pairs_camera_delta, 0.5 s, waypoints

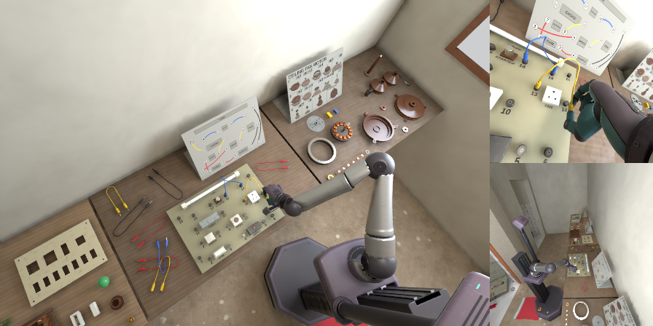R 106 171 1285, -16 42 89, -36 -87 34, 1, tips 18 34 106, 19 56 109, 7 45 63, -11 43 56, -22 41 51. Base. Camera 1323, 9 -40 -91

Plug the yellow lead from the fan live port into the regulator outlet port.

position x=-75 y=+51 z=-22 rotation rx=-8.4 ry=-19.8 rz=+14.1 grip=-1 thumb thumb_x=+1 thumb_y=+15 thumb_z=-8 index index_x=+2 index_y=-15 index_z=-9 middle middle_x=+0 middle_y=+0 middle_z=+0 ring ring_x=+0 ring_y=+0 ring_z=+0 little little_x=+0 little_y=+0 little_z=+0
